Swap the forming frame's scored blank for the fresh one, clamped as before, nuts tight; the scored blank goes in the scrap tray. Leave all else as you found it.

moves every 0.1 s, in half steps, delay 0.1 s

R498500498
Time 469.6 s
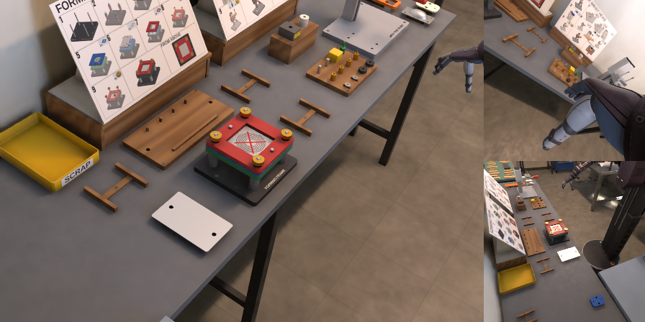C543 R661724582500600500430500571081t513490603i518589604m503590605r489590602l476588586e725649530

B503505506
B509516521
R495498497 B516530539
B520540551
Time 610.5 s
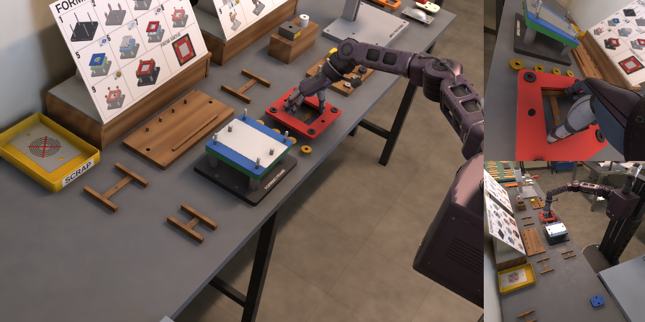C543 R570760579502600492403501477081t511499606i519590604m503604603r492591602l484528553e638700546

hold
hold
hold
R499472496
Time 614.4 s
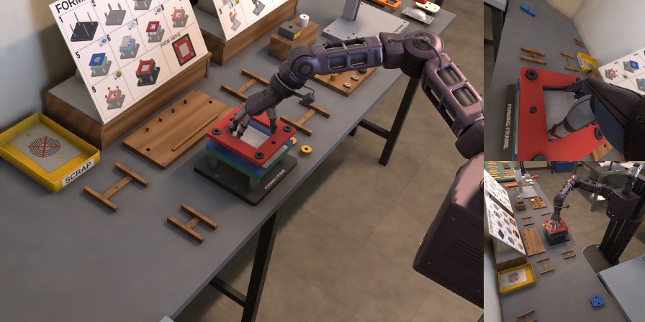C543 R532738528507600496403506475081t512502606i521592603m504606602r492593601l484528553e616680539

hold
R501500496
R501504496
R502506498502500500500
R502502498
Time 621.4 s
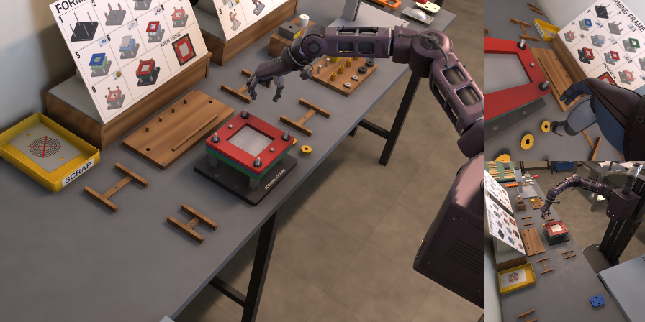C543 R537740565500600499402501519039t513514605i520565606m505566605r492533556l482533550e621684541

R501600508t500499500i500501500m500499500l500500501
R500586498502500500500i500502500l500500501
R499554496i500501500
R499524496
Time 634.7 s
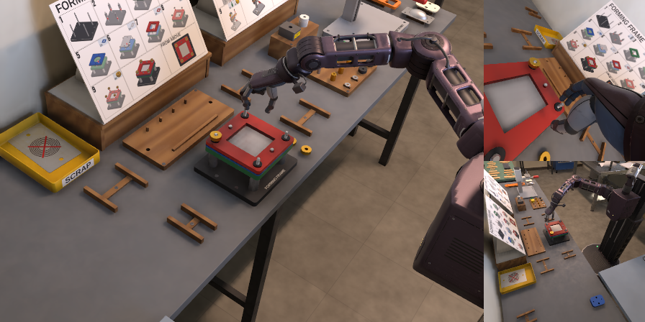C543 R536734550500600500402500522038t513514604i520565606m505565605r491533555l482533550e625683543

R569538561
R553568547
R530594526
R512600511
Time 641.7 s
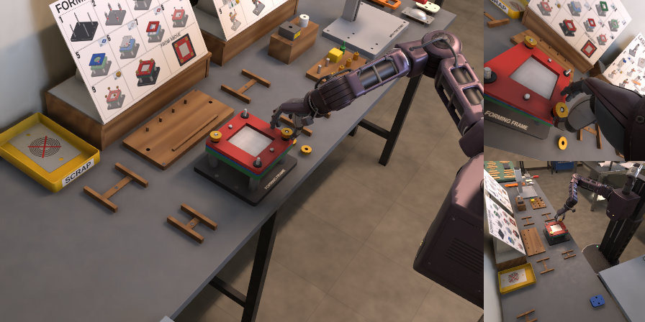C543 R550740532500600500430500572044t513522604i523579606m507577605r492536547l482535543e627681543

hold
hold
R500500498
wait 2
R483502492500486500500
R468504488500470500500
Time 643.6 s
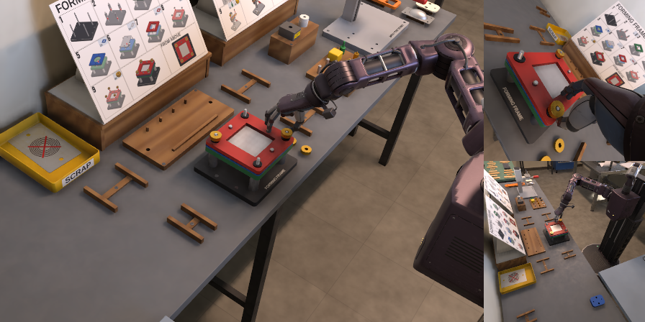C543 R550741533500600500402500522045t508522604i523579606m508580605r492536547l482535543e636684545

R465500481
R459500498
R466500517
R478500531e492494497
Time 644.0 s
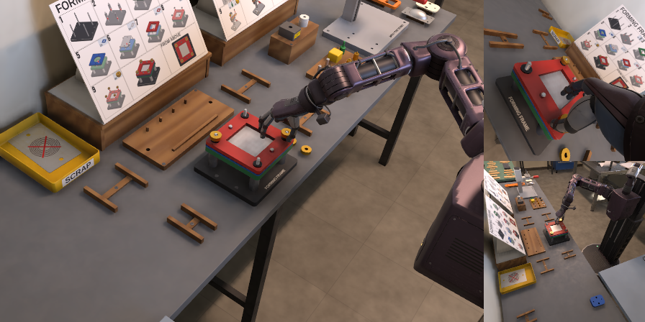C543 R543741530501600500402501522050t516517605i523579606m508580605r492536547l482535543e629684544

R501500536
R521500535
R537502519
R544502500
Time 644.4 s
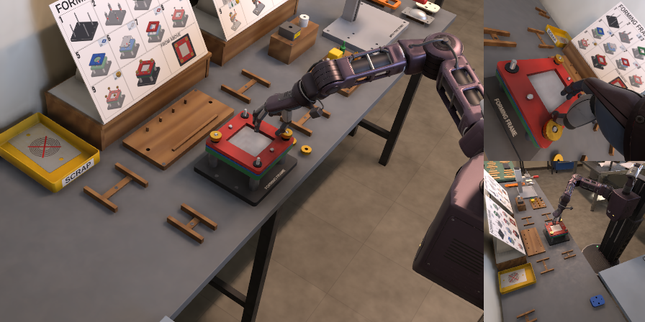C543 R543741536500600500402500522035t517532602i523579606m508580605r492536547l482535543e632683544

R539504478
R525502462
R500500456
R479498463
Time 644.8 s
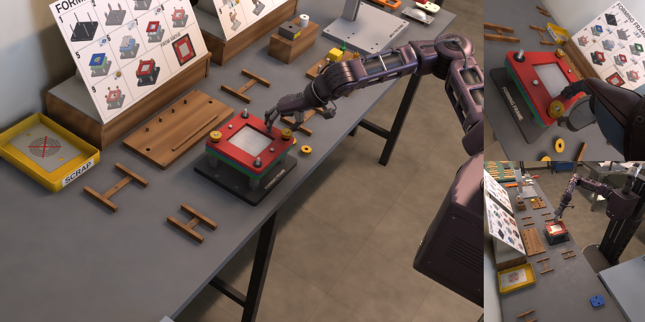C543 R550741533500600500402500522045t508523604i523579606m508580605r492536547l482535543e636684545

R465500481
R460500500
R466500519
R478500531
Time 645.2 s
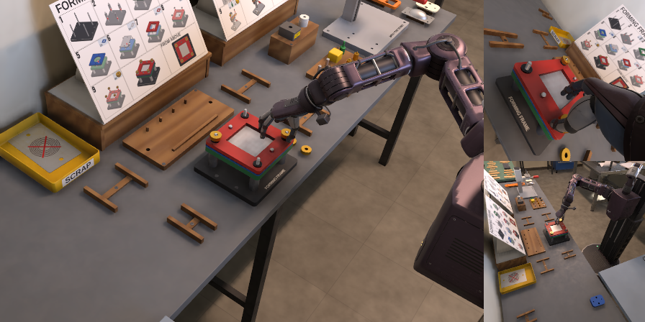C543 R543741530501600500402501522050t516517605i523579606m508580605r492536547l482535543e629684544

R501500536
R521500533
R537502519e537498507
R544502500e539498507
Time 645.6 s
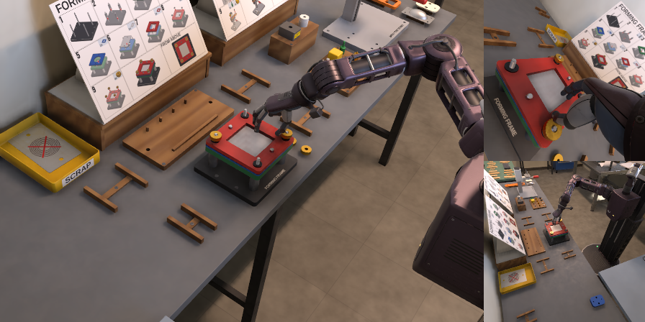C543 R543741536500600500402500522036t517532602i523579606m508580605r492536547l482535543e632684544

R539502476e529498504
R525502462
R500500454
R480500458
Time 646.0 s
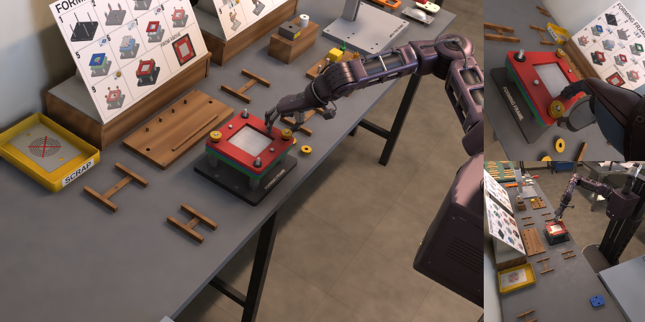C543 R550742533500600500402500522045t509522604i523579606m508580605r492536547l482535543e636684545

R462500477
R456500500
R463500521
R479500535
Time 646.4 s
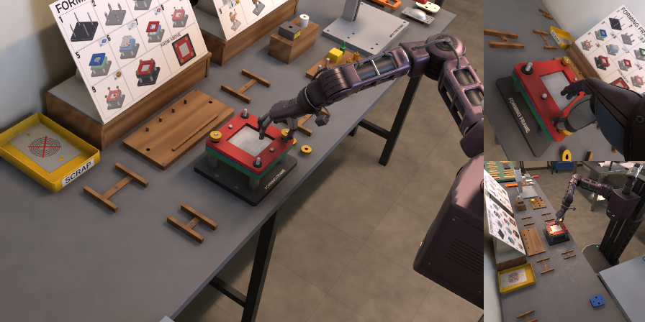C543 R542742529500600500402500522045t515522604i523579606m508580605r492536547l482535543e628684543

R503500540
R526502539
R545502520
R552502499e545496508
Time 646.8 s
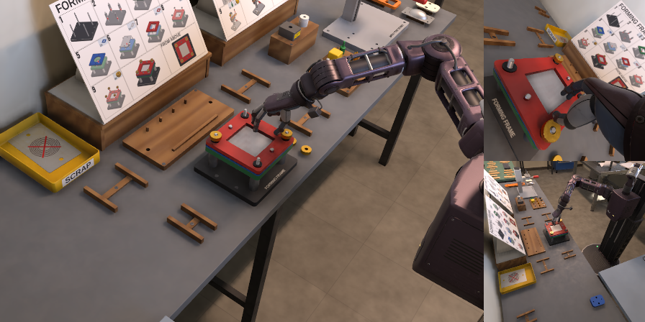C543 R543741537500600500403500522036t516531602i523579606m508580605r492536547l482535543e632684544

R545502472
R526500456
R498500454
R475500463
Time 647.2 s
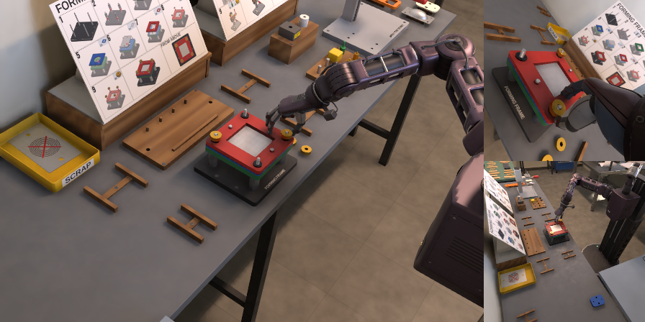C543 R550742532500600500402500522044t512523604i523579606m508580605r492536547l482535543e636684545

R459500479
R456500500
R465500521
R479498535
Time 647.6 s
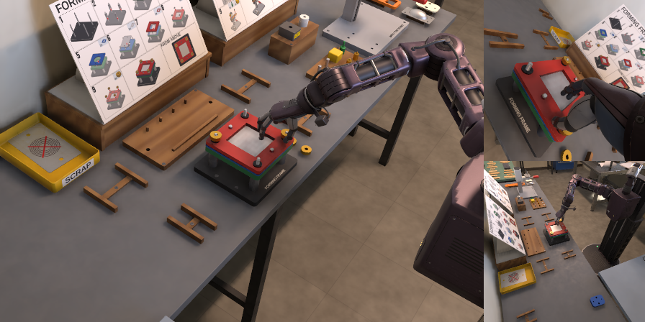C543 R543742530501600500402501522045t514522604i523579606m508580605r492536547l482535543e628684543

R503498540
R525500537
R543502520
R552502499e547496508
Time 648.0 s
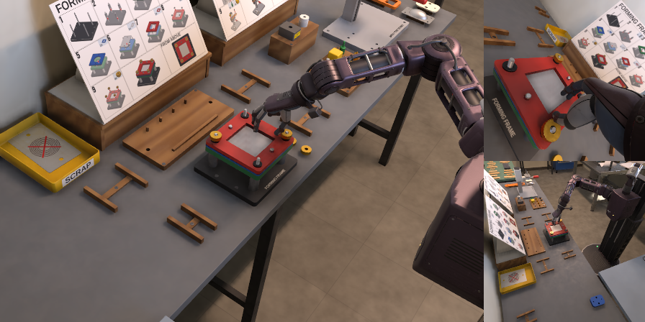C543 R543741537500600500403500522035t517532602i523579606m508580605r492536547l482535543e632684544

R547504475
R533504459
R513500464
R503498481
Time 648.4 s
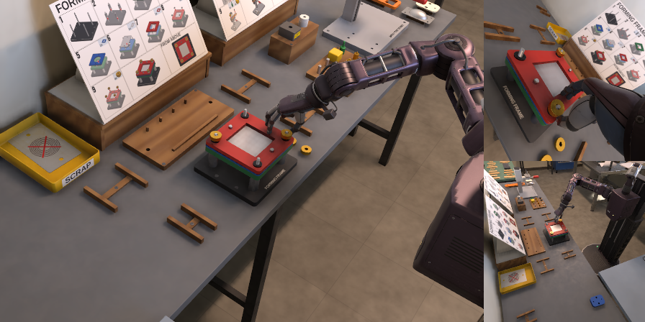C543 R551742533500600500402500522043t511524604i523579606m508580605r492536547l482535543e637684545

hold
hold
hold
R503468506t500491500i496490499m498488500r500498509l500498507
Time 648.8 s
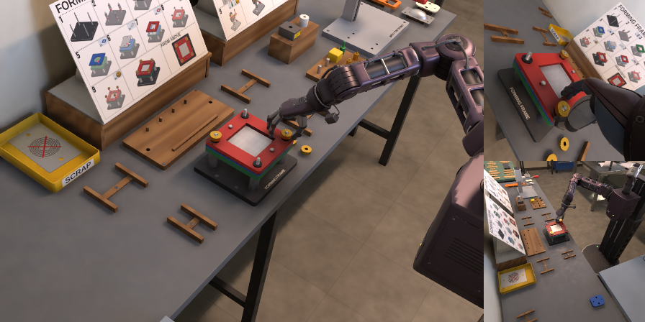C543 R551742532500600500402500522044t513523604i523579606m508580605r492536547l482535543e637684545

R507444519
R518452554i497490499m498488500l500499506
R528486587t500501500i500502500m499501500r500500502l500500502
R531528595t500508499i500501501m499501500r500500499l500500499
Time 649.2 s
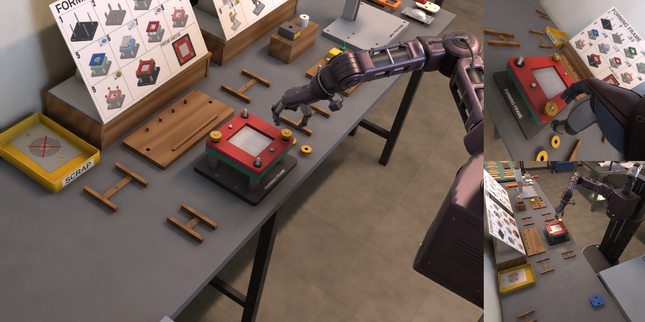C543 R553734539500600500402500522041t513515604i520568605m506568605r492534555l482533550e643683545

R525564577t500501500i500498500m500499500r500499500l501500500e523530505
R514592546t500505499i500492499m500493499r500500499l500500499e503532504
R507604519t500494501i500496500m500496500r500500501l500500501
R503598504i500498500m500498500
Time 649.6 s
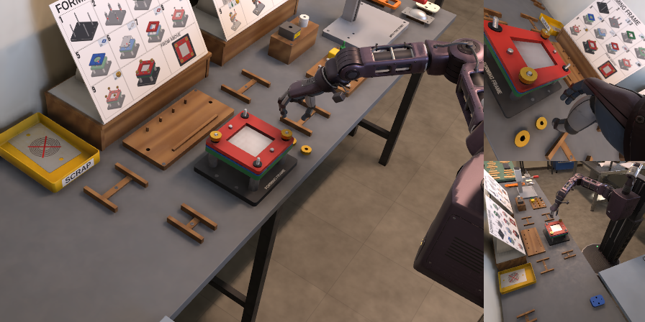C543 R557745553500600500402500522035t513519604i520567605m505567605r492534555l482533549e645687546

R502574498
R501542496t500498500
hold
hold
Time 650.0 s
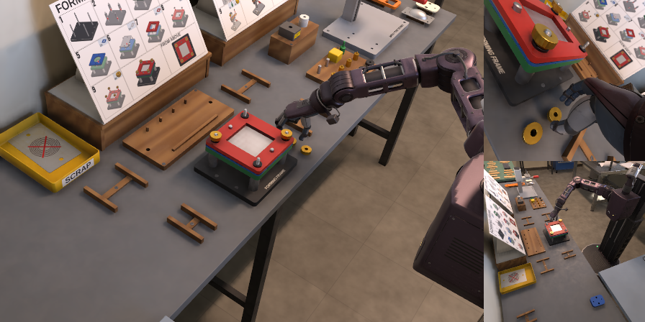C543 R558761553500600500402500522038t513514605i520565605m505565605r492534556l482533550e643694546

R500498498
hold
R502508498
R504524497
R504528497
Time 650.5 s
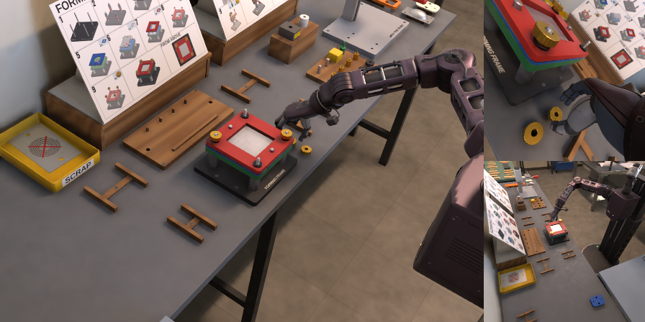C543 R558762553500600500402500522038t513514605i520565605m505565605r492534556l482533550e643695546

R502516498
hold
hold
Rt500506500i500495500m500495500
Rt500512500i500489500m500489500
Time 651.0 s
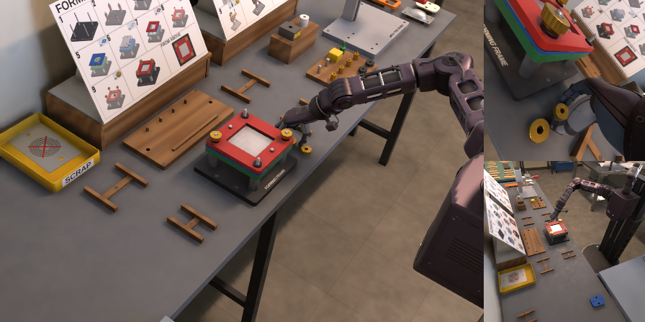C543 R558765553500600500402500522038t513514605i520565605m505565605r492534556l482533550e642696546

Ri500489500m500489500
Rt500503499i500499500m500499500r500500499
Rt501508498i499498499m500498499r500500498l500500499
Rt501515495i499495498m500495497r500500497l501500498
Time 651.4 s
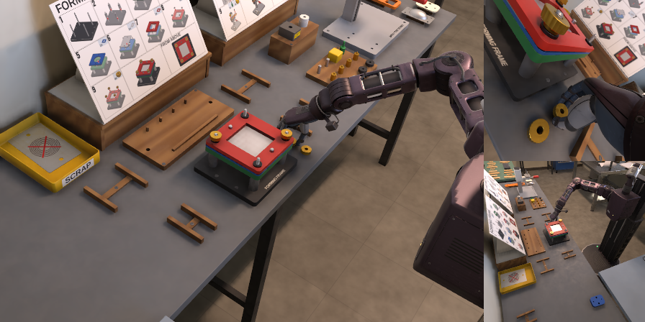C543 R558765553500600500402500522024t513521605i520558605m505558605r492534555l482533550e642696546

R500494498t501516495i499492498m500493497
R500464498t501516495i499490498m500491497r500500498l501500498
R500430498r500500498l501500498e516470500
R499402496r500500498e520458499
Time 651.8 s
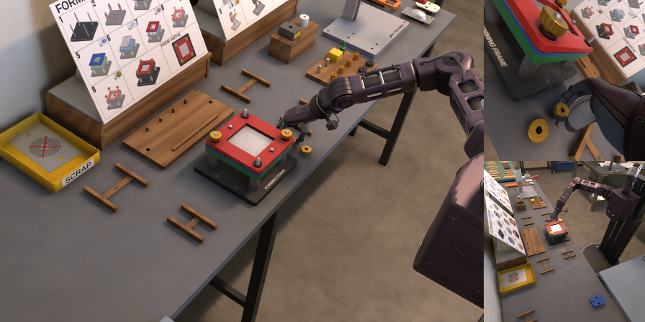C543 R558761554500600500402500522021t513524604i520557605m505557605r492534552l483533548e644693546

R495390497r500500498l500500498e516458498
R479390495500494500500e497460496
R456402492500486500500r500500498l500500498e467464494
R424432490500470498500e430478491
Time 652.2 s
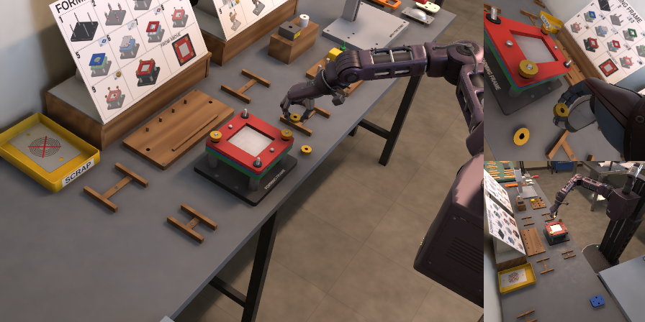C543 R557743553500600500402500521021t513524604i520557605m505557605r492534550l483533546e645687546

R399464488500456498500e397498486
R385488486500450500500r499501498l500501499e376514477
R387496485500452502500
R409506486500460502500
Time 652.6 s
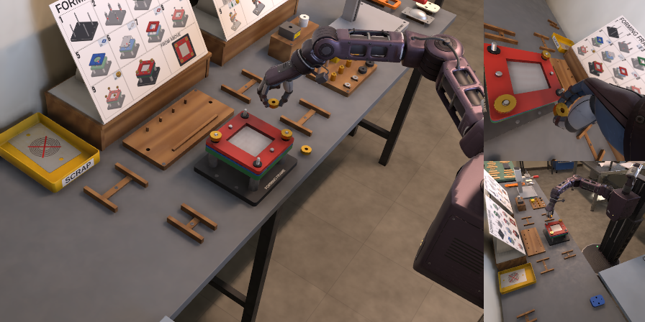C543 R536733551501600500400501491021t513524604i520557605m505557605r492534548l482533544e620686541

R438514488500472502500
R469512494502486502500r500501499l500501499
R490504497
hold
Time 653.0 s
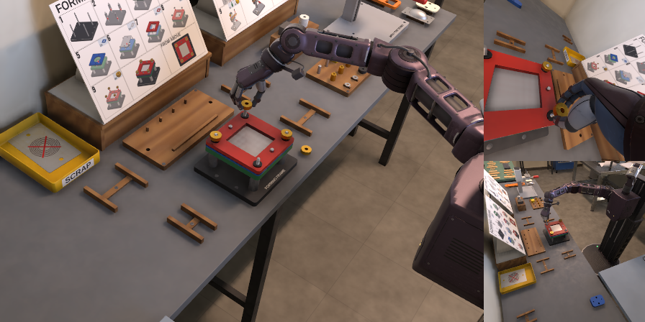C543 R524735550500600500404500474021t513524604i520557605m505557605r491535547l482534543e609690537

hold
R502504498
R504512497
R504520497
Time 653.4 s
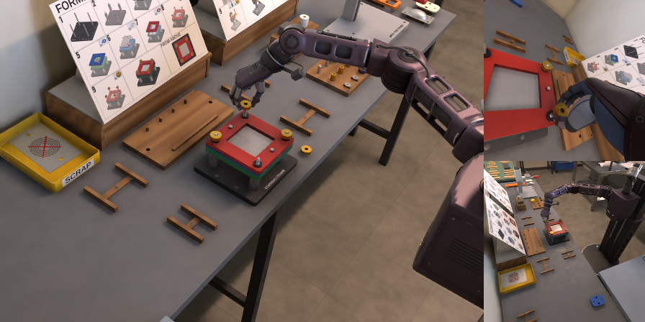C543 R524736550500600500403500474021t513524604i520557605m505557605r492535547l482535543e609691537

R502522498502506500500
R502516498502536500500
R502506498500568500500
R502500498500588500500e516442502
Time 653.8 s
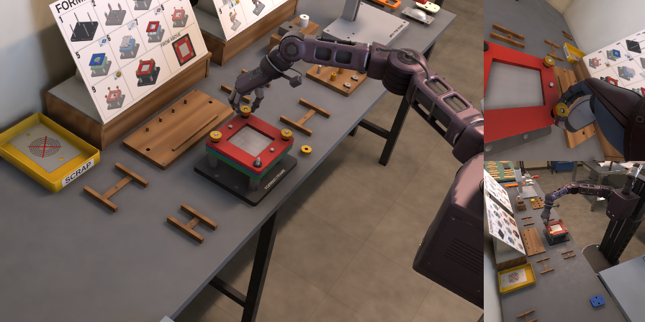C543 R525740550500600501401500489021t513523604i520557605m505556605r492535547l482535543e612689538

R502500498500592500500
R502500498500596500500e486454484
R502500498500600502500
R502500500500606502500
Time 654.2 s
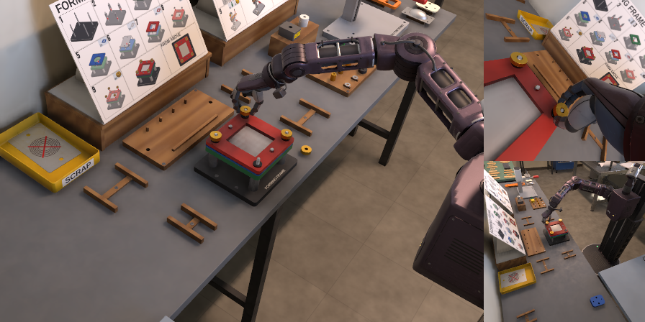C543 R525740550500600500414500550021t512523604i520557605m505556605r492535547l482535543e610679536

R502500500500610500500
R502500498500590500500
R500500498502550500500
hold
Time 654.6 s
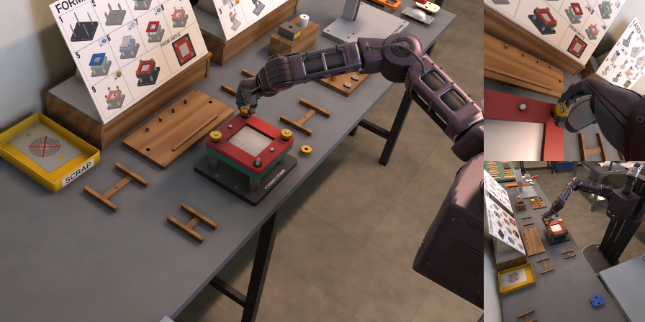C543 R525740550500600500459500591020t513523604i520557605m506556605r492535547l482535543e601679530

hold
Rt500501500i500505500m500505500l501500500
Rt499500500i500507501m501505500
Rt500501500i500508501m501507502
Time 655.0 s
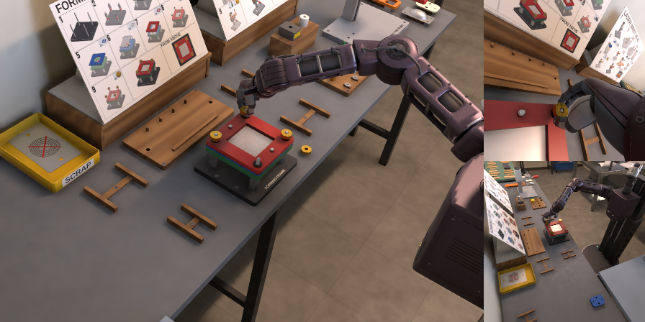C543 R525740550500600501466499594022t512523604i520557605m506556605r492535547l482535543e599679529

Rt500501500i500508501m501508502
Ri501508500m501507501
R500498498500500500500i501508500m500505500
Ri501508500m500505500
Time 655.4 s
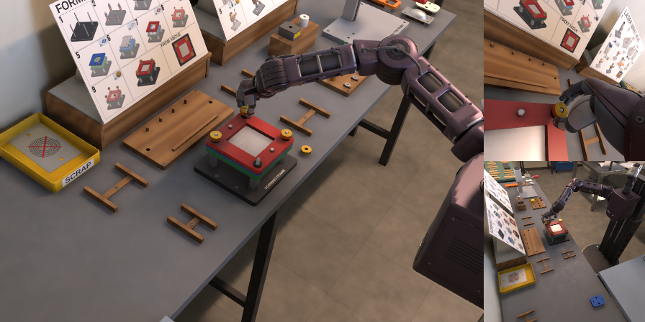C543 R525740550500600501465499594034t512521605i521569606m507567606r492535547l482535543e600679529

Ri501508499m500505499
Ri501507499m501505499
Ri501505499m501505499
Rm500506500
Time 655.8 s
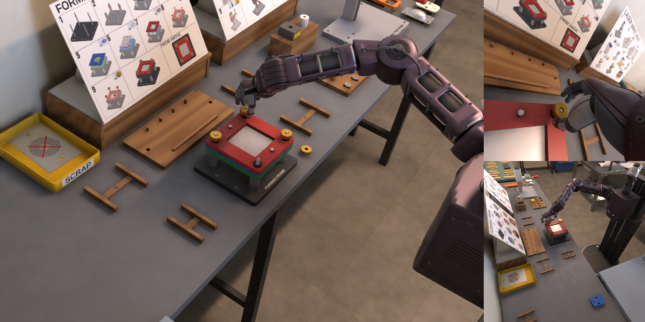C543 R525740550500600500465500594042t512521605i522578606m507572605r492535547l482535543e599679529

Rm500506499
Rm500505499
R492500497500492500500
R477502497500478500500m500502500
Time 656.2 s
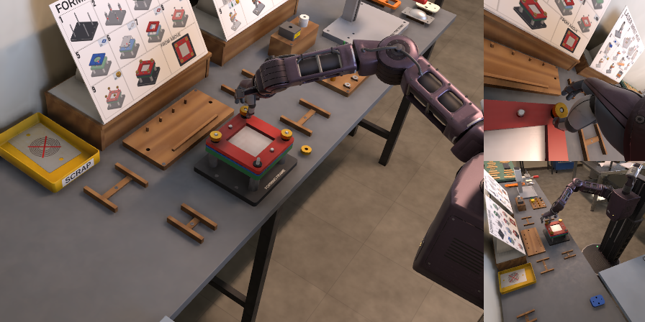C543 R525740550500600500465500594046t512521605i522580605m507579604r492535547l482535543e599679529

R466502505500468500500e491510495
R466502517500464500500e494512497
R480500527500462500500
R494500533500462500500
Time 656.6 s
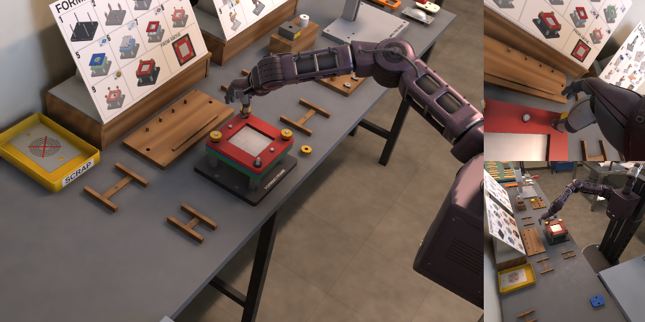C543 R518741551501600500445500584051t514517605i522580605m507581605r492535547l482535543e598682528

R510498529502462502500
R525500521502464502500
R537500503500462500500
R541502486500462498500
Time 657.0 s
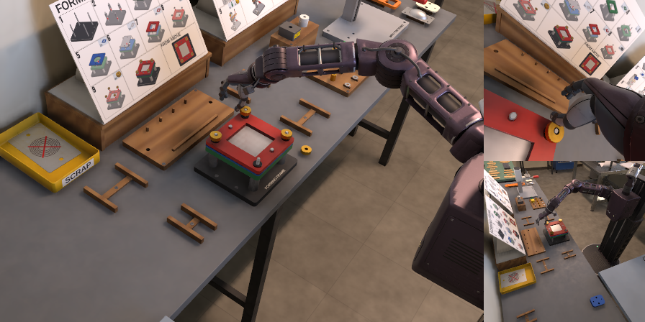C543 R519740556500600501426499567037t519531602i522580605m507581605r492535547l482535543e605683534

R532504469500460500500
R516504457500462500500
R498504456498462500500
R480502460498462500500e492506497
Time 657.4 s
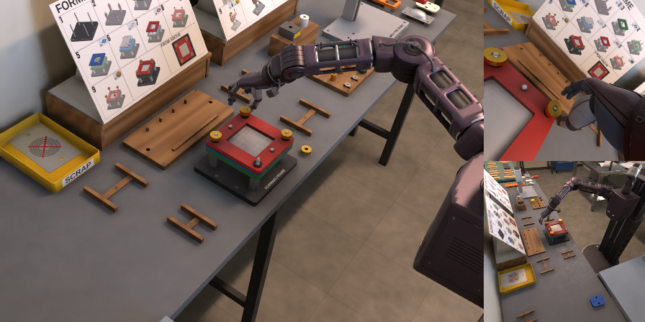C543 R525740551500600501411499546045t510523604i522580605m507581605r492535547l482535543e612683537

R468500474500464500500
R462498491500472500500
R465500509500480500500
R473500526
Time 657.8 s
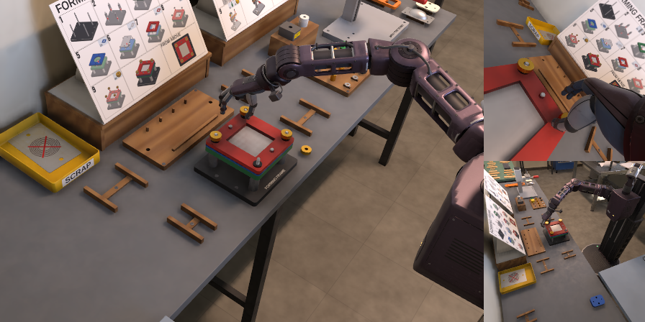C543 R519741547500600500403500524050t514518605i522580605m507581605r492535547l482535543e606687535

R493500535
R513500537
R532500528
R546502512
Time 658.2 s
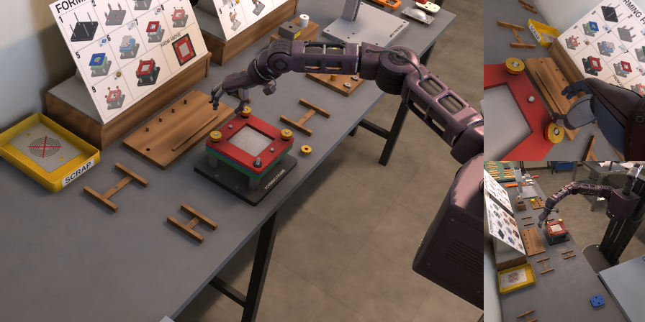C543 R517740553500600500402499522038t518530603i522580605m507581605r492535547l482535543e606689535

R545504492
R536504471
R515502460
R488500459
